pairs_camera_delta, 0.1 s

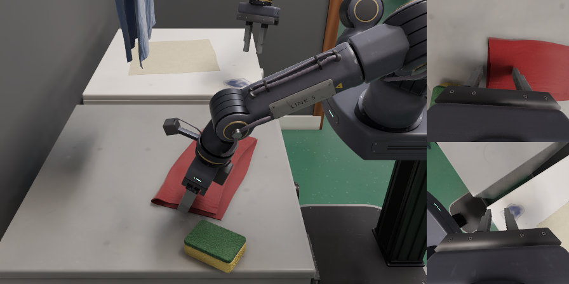R 113 -268 1237, -14 95 29, -89 -25 39, 29. L -44 105 863, -33 67 66, 33 -57 75, 66. Camera 590, 0 -83 -55

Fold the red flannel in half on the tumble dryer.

R: position x=+0 y=+0 z=+0 | L: position x=-3 y=+8 z=+7 rotation rx=-0.1 ry=+0.0 rz=+0.1
